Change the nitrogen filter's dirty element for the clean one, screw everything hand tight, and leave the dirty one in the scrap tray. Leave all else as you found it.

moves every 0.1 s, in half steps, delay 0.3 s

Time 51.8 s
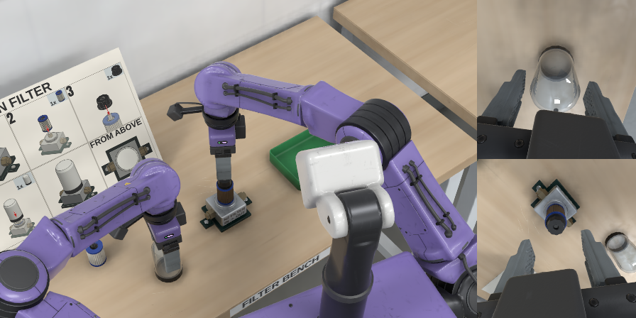C549 R485785496501600501508500400060e547708442 L457806458502600500541499409074e414730390

hold
hold
R500500500
hold
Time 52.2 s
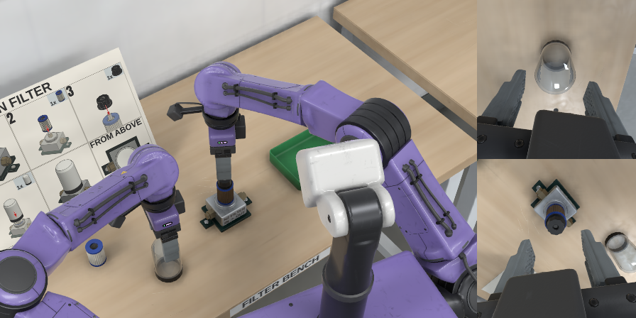C549 R485786496501600501508500400060e547707442 L457800458502600500541499409074e414728389

R500506500500502500495 L486492503500490500500
R500516500500506500500 L461478508500476500500
R500528502500508500496 L439474512500462500503
R500534502500510500500e499510508 L431488513500456500500
R500534500500510500495 L431504511500454500493
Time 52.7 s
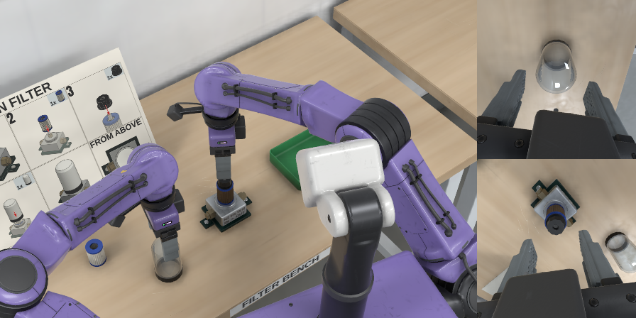C549 R485786496501600501507500400055e547708442 L455799459502600500546499411074e414727388

R500534500500510500500 L435514513500452500500
R500532500500508500500 L437516512500452500491
R500528500 L439518512500452500500e491510495
R500524500 L439518512500454500500
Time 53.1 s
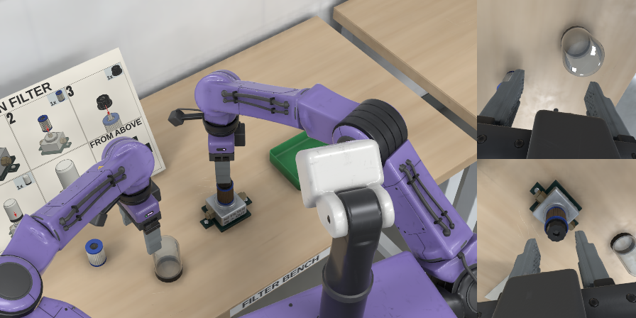C549 R485792496501600500501500400046e546709444 L444798461502600500567499426070e413727385

R498520500 L437518512500454502500
R500520500 L437518512500452502496
R500520500 L439518512500452502500
R502518500 L439516512500452500500
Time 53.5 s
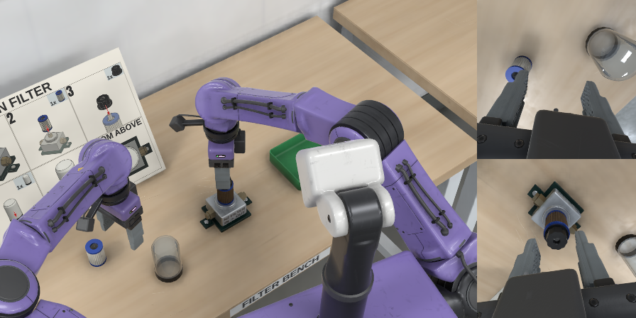C549 R485796496501600500499500400046e545711444 L434801463502600501585499447068e412729385

L437516512500454500500
L447514509500462500500e496512500
L468510505502476500500
L486504501502488502503
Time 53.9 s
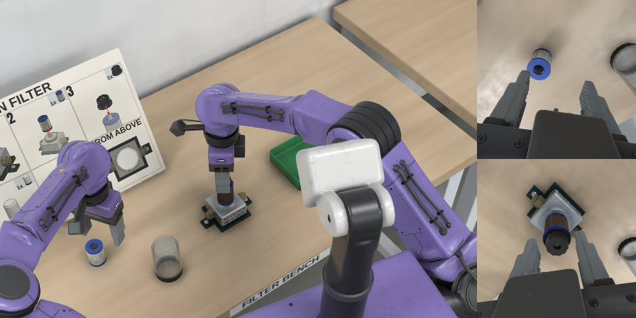C549 R485799496501600500499500400046e544712445 L424804465502600501596499472064e412729385

R500498498
L500498500500500502497
hold
hold
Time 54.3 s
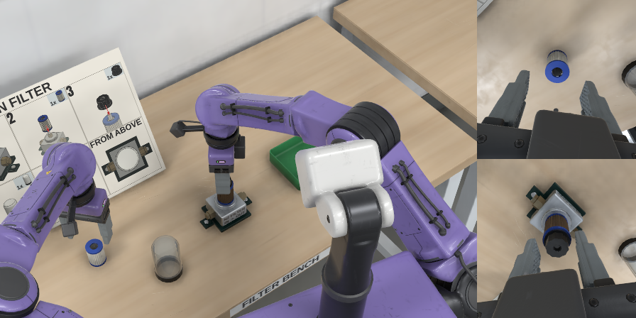C549 R485799496501600500499500400046e544712445 L420805465501600502598499483067e411730385

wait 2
R502502500 L502500500
R502504502
R502506502
hold
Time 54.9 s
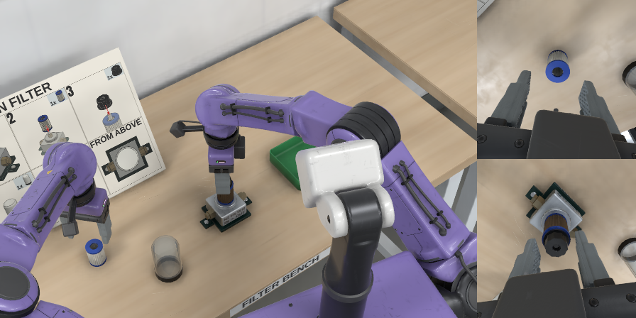C549 R485799496501600500499500400046e544712445 L420805466501600502598500482062e411730385

hold
hold
R500498498500500500460
R500498498500500500460
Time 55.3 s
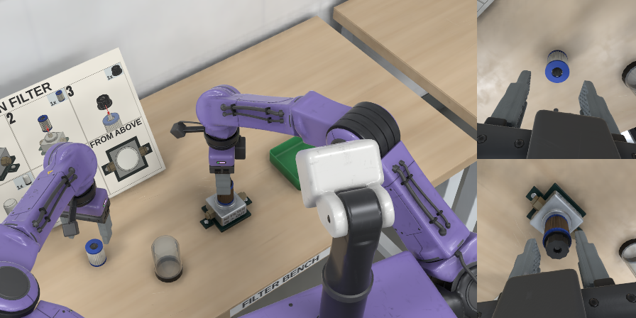C549 R485800497501600500499500400046e544712445 L420805466501600502598500482062e411730385

R500498500502500500469
hold
hold
R500500500500500500500
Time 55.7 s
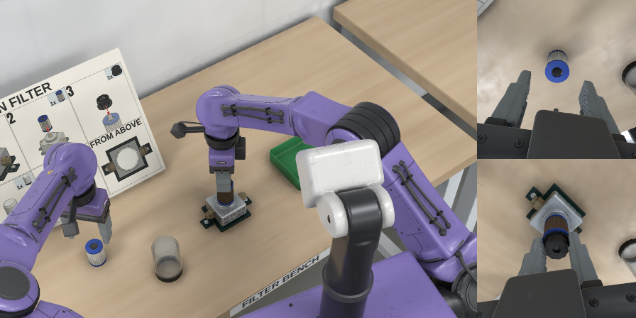C549 R485800496502600500499500400031e544712445 L420805466501600502598500482062e411730385

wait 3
R500500500500482500500
R500500500500466500500
R500500500500450500500e516500518
R500500500500444500500
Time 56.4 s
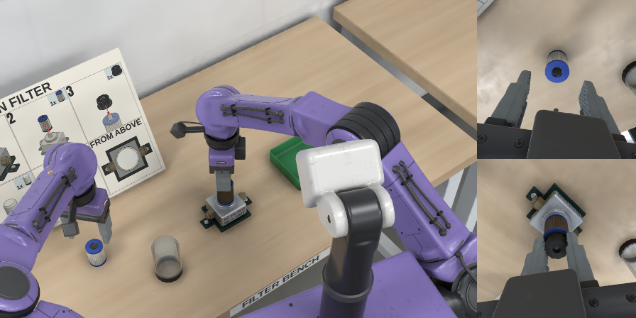C549 R485800496502600501499501400026e544712445 L420805466501600502598500482062e411730385

R500500500500444500500
R500500500500444500500
R500500500500446500500
R500500502500446500500
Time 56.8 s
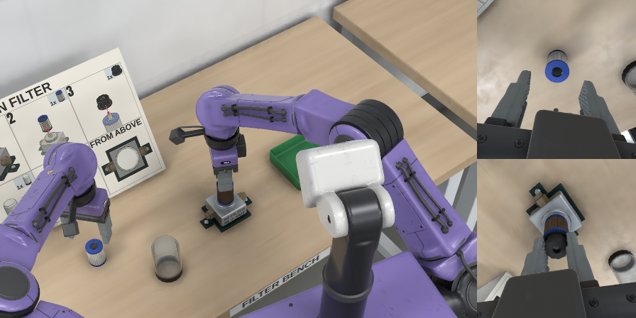C549 R485800496501600501525501403026e546712447 L420805465501600502598500482062e411730385

R500500502500446500500
R500500502500446500500
R500500502500446500500
R500500502500448500500
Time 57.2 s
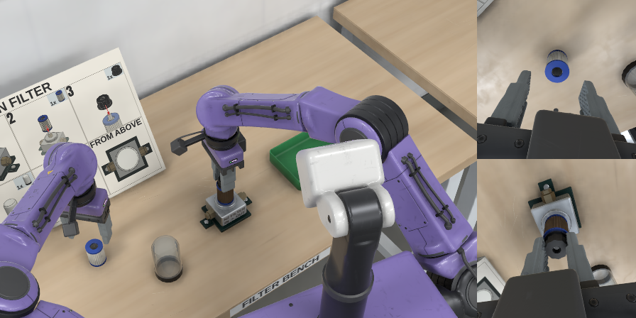C549 R486800495501600502554501416026e548712450 L420805465501600502598500482062e411730385

R498500502500464500500
R498500502500480500500
hold
hold
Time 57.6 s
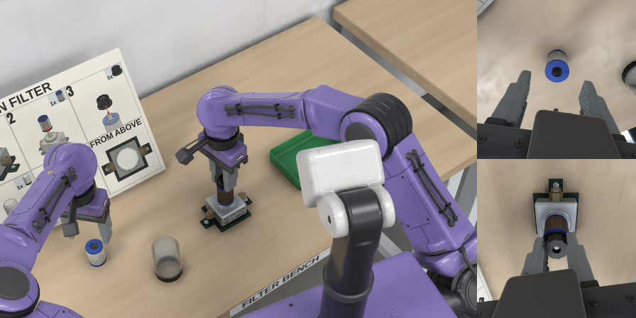C549 R486800495501600502577501436026e550713452 L420805465501600502598500482062e411730385

hold
R498500502500456500500e516508518
R498500502500412500500
R498500502500376500500
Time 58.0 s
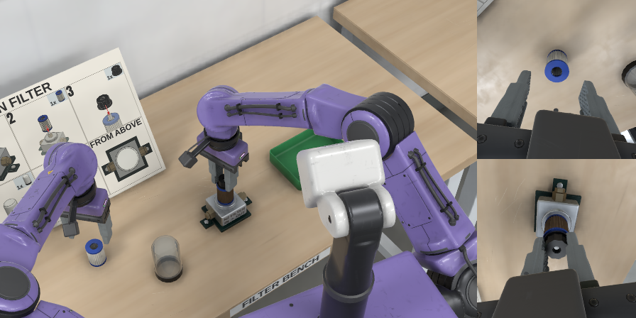C549 R486800495500600502581501441026e550713452 L420805465501600502598500482062e411730385

R498500502500364500500
R496500502500360500500e532526541
R496500502500360500500
R496500502498360500500
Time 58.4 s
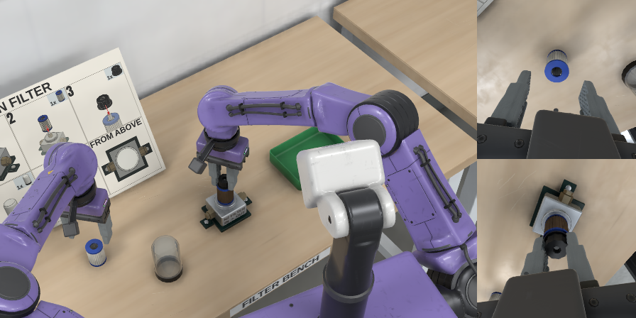C549 R487800494500600502599501484026e555715457 L420805465501600502598500482062e411730385

R494500503498360500500
R494498501500360500500e524536536
R494498501500360500500
R494498501500360500500
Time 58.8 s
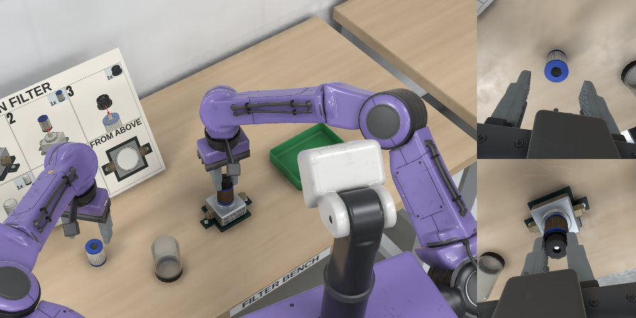C549 R488800495499600501580501560026e560719463 L420805465501600502598500482062e411730385

R494498501500360500500e519540530
R492498499500360500500
R492498499498368502500
R492498499498404502500
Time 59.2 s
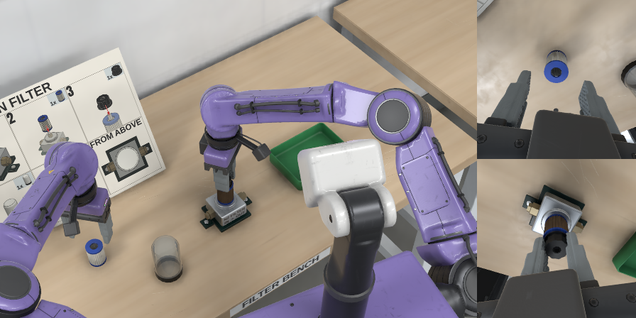C549 R489800496499600500513501599026e564725468 L420805466501600502598500482062e411730385

hold
R492498497498480502500
hold
hold
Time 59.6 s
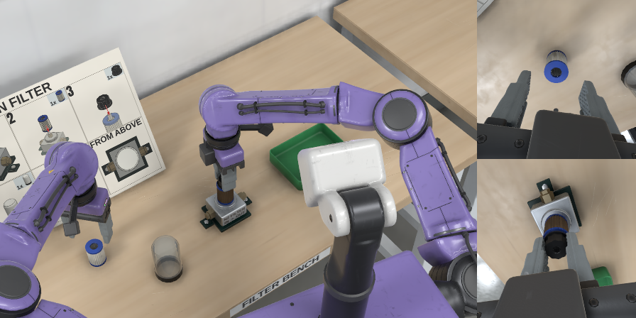C549 R489800497500600499447501585026e566730471 L420805466501600502598500482062e411730385

hold
R492498497498462500500e503518508
R492498497498420500500
R492498497498388500500
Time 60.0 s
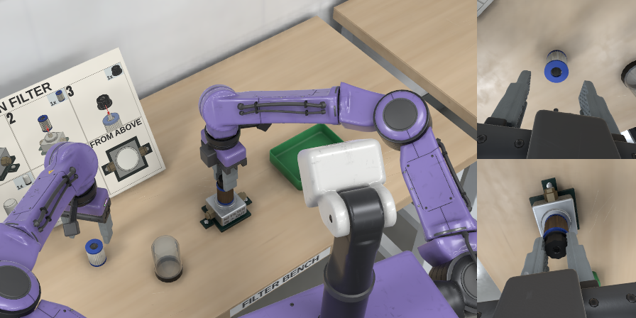C549 R489800497500600499443501582026e566730471 L420805466501600502598500482062e411730385

R492498497498378500500e508538515
R494498497498376500500
R494498497498374500500
R494498497498372500500e503540512
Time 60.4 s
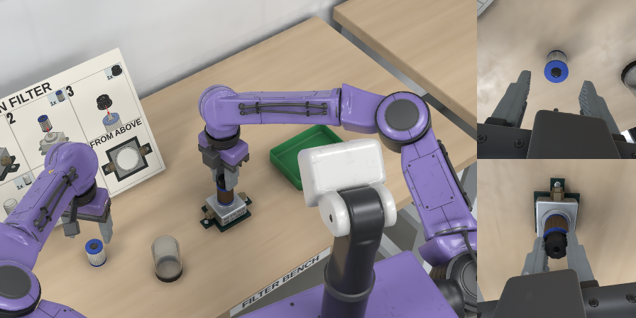C549 R488800497500600499414501551026e567735474 L420805466501600502598500482062e411730385

R493498495498372500500
R495498494498374500500
R495498494498374500500e501538508
R496498496500374500500
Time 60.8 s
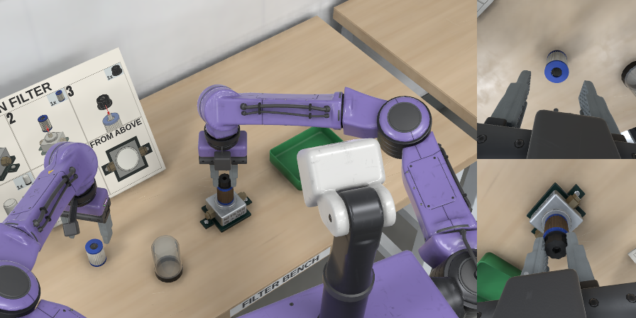C549 R487800498501600499402501482026e568741476 L420805466501600502598500482062e411730385

R496498496500374500500
R496498496500374500500e497540506
R498498496500380500500
R498498498500412500500
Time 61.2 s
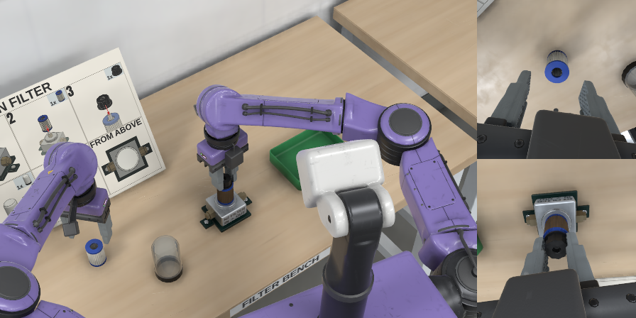C549 R486800497502600500438501421026e569747477 L420805466501600502598500482062e411731385

hold
hold
hold
hold
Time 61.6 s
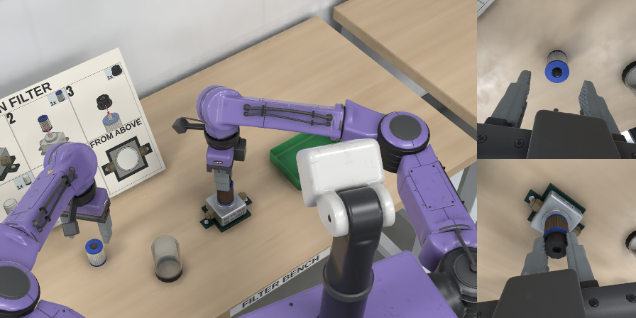C549 R485800496501600501495501400026e569752478 L420805466501600502598500482062e411730385

R498500498500500500514
hold
hold
R500502500500508498500
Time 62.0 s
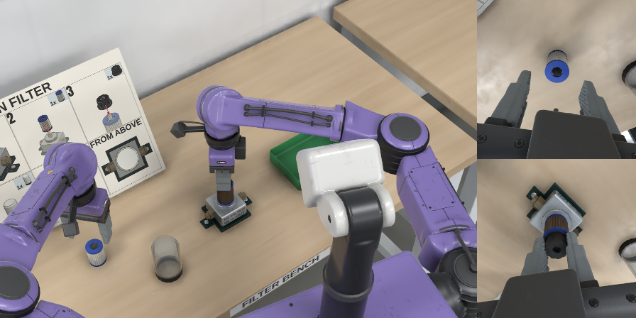C549 R485800496501600501499501400026e569752478 L420805466501600502598500482062e411730385

R500502500500546500500
R500500500500592500500e500476496
R500500500500626500500
R500498500500642500500e499464494
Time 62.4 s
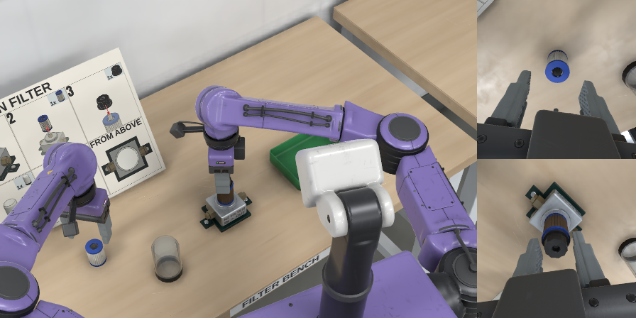C549 R485800496502600501497501400040e568751478 L420805466501600502598500482062e411730385

R500498500500646500500
R500498500500646500500
R500500500500646500500e497460490
R500500500500646500500
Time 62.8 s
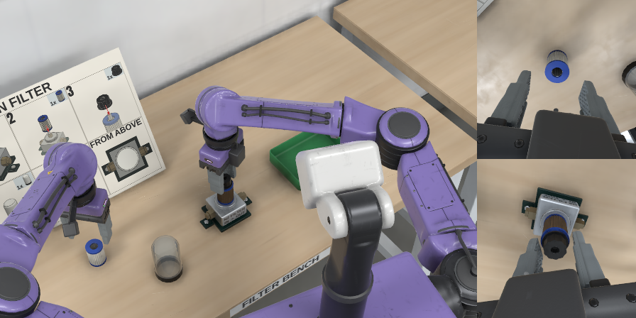C549 R485800497502600500434501425040e568745477 L420805466501600502598500482062e411730385

R500500498500646500500
R500498498500646500500e492458485
R500498500500646500500
R500498500500646500500
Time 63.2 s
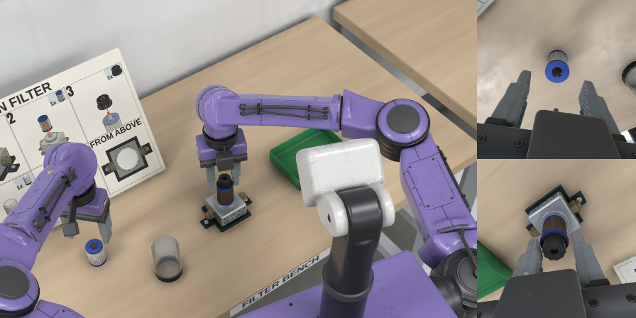C549 R487800497501600499400501499040e567738475 L420805466501600502598500482062e411730385

R500500500500646500500e488460479
R502500500500646500500
R502498500500646500500
R502498500500644500500e483462474
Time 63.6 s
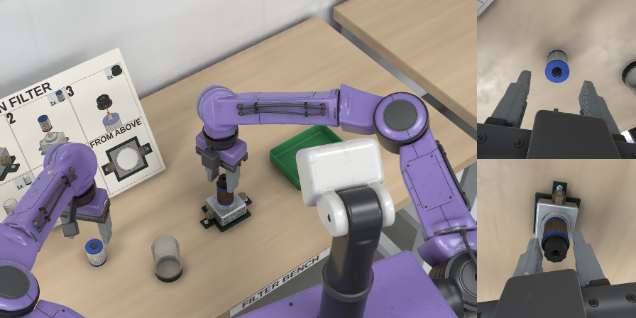C549 R487800497500600498432501574040e565731472 L420805466501600502598500482062e411730385

R500498500500646500500
R500500500500646500500
R500500500500646500500e477466468
R500498500500646500500
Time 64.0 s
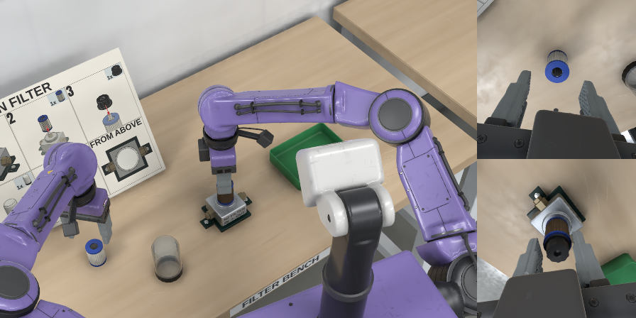C549 R488800496499600499509501600040e563724467 L420805466501600502598500482062e411730385

R500498500500644500500
R500498500500646500500e472472465
R500498500500646500500
R500500500500646500500
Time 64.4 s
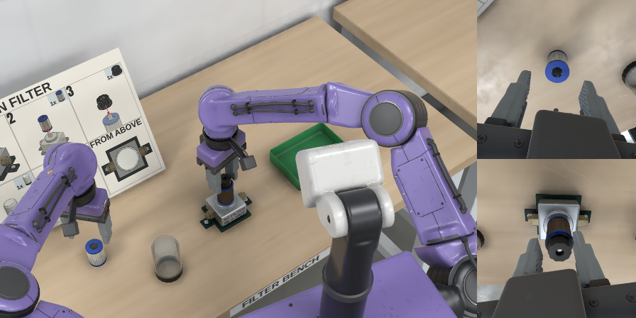C549 R487800495499600501580501559040e558719462 L420805466501600502598500482062e411730385

R500500500500646500500
R500500500500646500500e468482461
R500498500500646500500
R502498500500644500500
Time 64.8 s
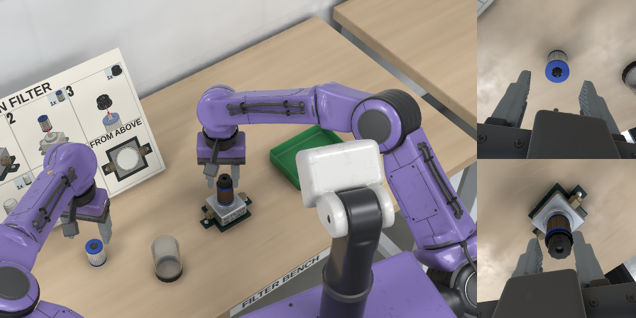C549 R486800495500600501598501480040e553715455 L420805466501600502598500482062e411730385

R502498502500644500500
R502500500500638500500
R500500500502600500500
hold
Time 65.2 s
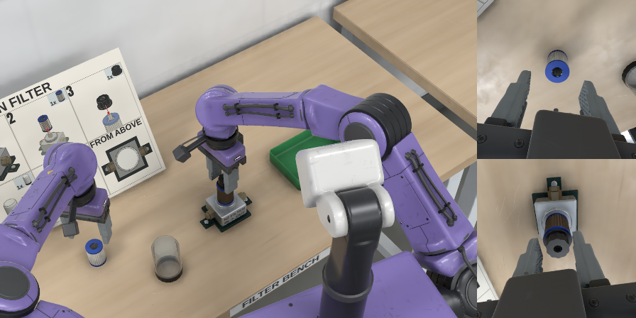C549 R485800495501600501551500414040e547712449 L420805466501600502598500482062e411730385

hold
hold
hold
R500500500500500500460
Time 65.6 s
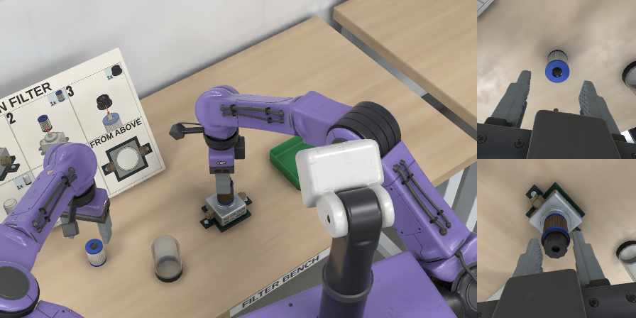C549 R485800496502600501499501400040e544712444 L420805465501600502598500482062e411730385

hold
hold
hold
hold
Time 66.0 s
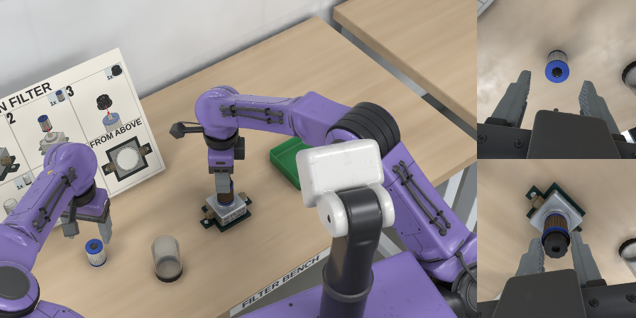C549 R485800496502600501499501400031e544712444 L420805466501600502598500482062e411730385

hold
R500498498498454500500e516502518
R500498498498408500500
R500498498498370500500
R502498500500358500500
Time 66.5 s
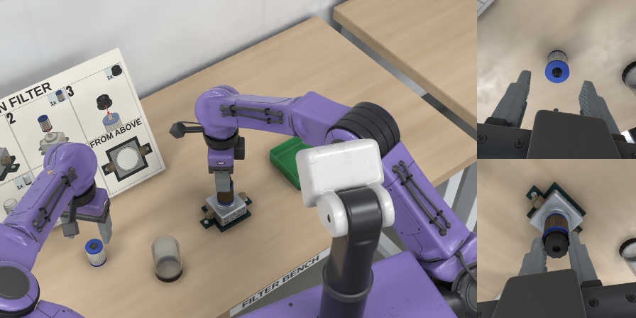C549 R485800496502600501499501400030e544712445 L420805466501600502598500482062e411730385

R500498502500356500500e539510544
R500498502500354500500
R498498502498356500500
R498498504498356500500
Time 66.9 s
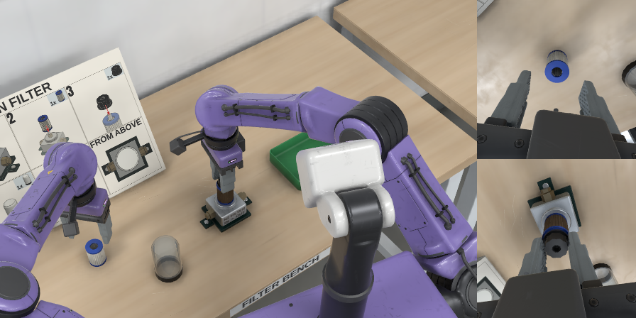C549 R485800495501600502564501423030e550713451 L420805465501600502598500482062e411730385

R496498504498356500500e535526543
R496496504500362500500
R494496505500400502500
hold
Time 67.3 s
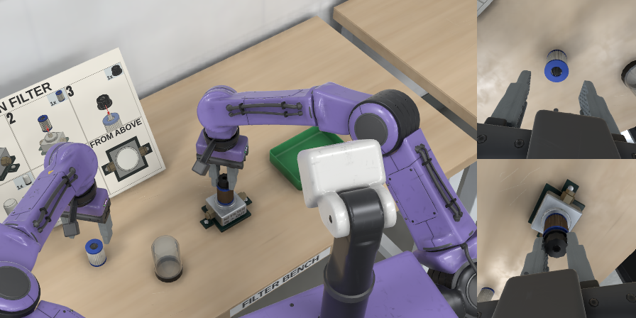C549 R487800494500600502600500495026e555715458 L420805465501600502598500482062e411730385

hold
hold
hold
R492496505500454502500
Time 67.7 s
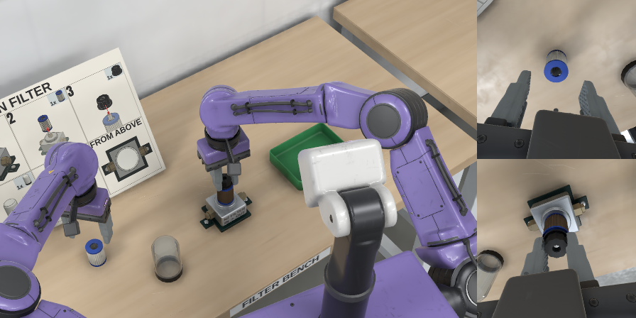C549 R488800494499600501588500547026e559718461 L420805465501600502598500482062e411730385

R492496505500408502500e517526524
R492496505500372502500
R490496503500360502500
R490496503500356502500e522540534
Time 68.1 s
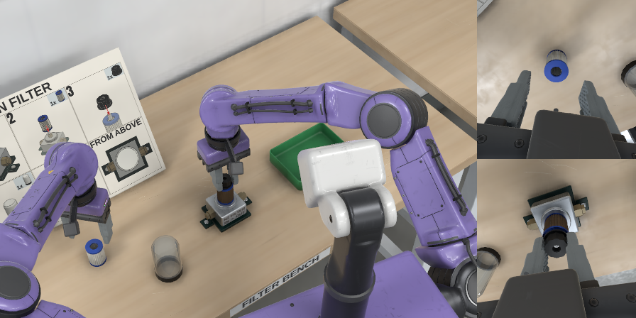C549 R488800494499600501582500558026e560719463 L420805465501600502598500482062e411730385

R488496501500356502500
R488496501500356502500
R488496499498356502500e515544527
R488496499498354502500
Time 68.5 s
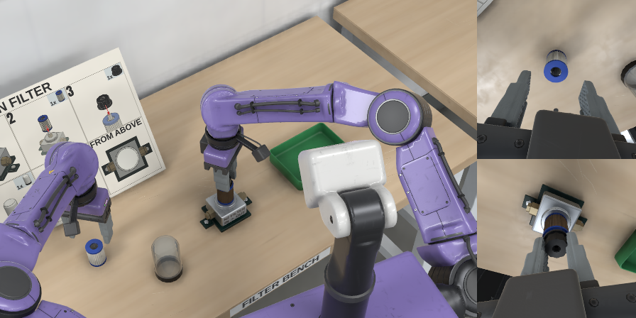C549 R489799496499600500516500599026e564725468 L421805466501600502598500482062e411730385

R490496497498362502500
R489496495498402502500
R489496495498446502500
hold
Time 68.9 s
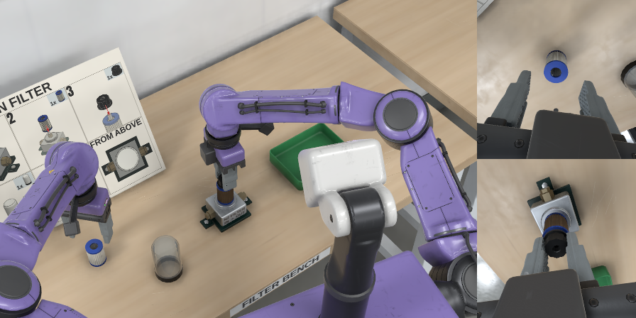C549 R489799497500600499438501578026e566732472 L420805466501600502598500482062e411730385

hold
hold
hold
R491496493498462500500e501518508
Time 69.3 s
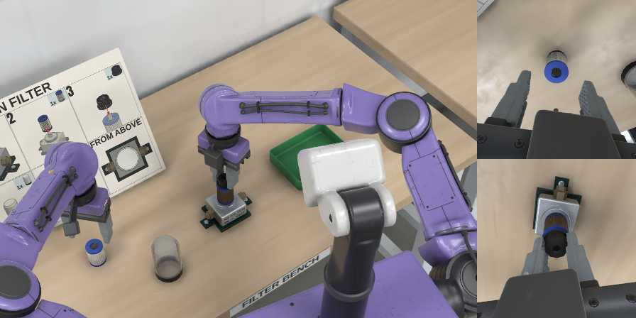C549 R488799498500600499416501554026e567733473 L420805466501600502598500482062e411730385

R491496493498422500500
R491496493498390500500
R491496493498380500500e503538512
R493496493498378500500
